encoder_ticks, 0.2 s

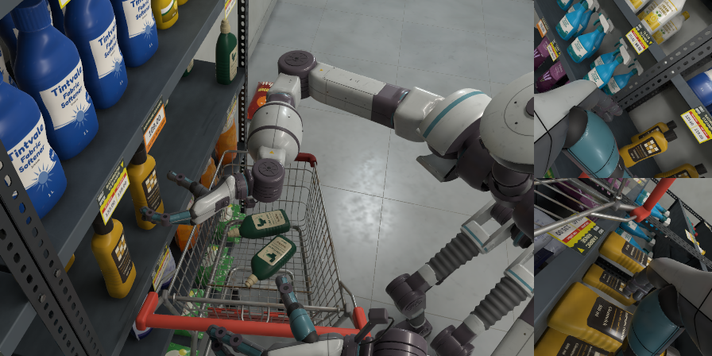R joints 106 72 -74 124 -10 -63 2, 809 -421 1026, 66 -75 3, 75 66 5, 112, tips 22 -6 153, 30 125 155, 6 128 155. L joints 85 14 -12 112 51 -75 87, 809 -7 1152, 11 -98 -16, -98 -13 14, 119, tips 21 13 152, 30 -130 154, 6 -130 154. Torso joints 280. Camera 1018 336 1923, -37 -56 -74, -85 52 4
3250,2867,1210,3464,1933,1332,2072,112,22,-6,153,30,125,155,6,128,155,3011,2205,1906,3319,2633,1197,3036,119,21,13,152,30,-130,154,6,-130,154,280

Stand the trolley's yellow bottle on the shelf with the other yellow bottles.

3247,2854,1211,3520,1933,1263,2057,113,22,-7,153,30,126,155,6,127,155,3011,2205,1906,3319,2633,1197,3036,119,21,13,152,30,-130,154,6,-130,154,280
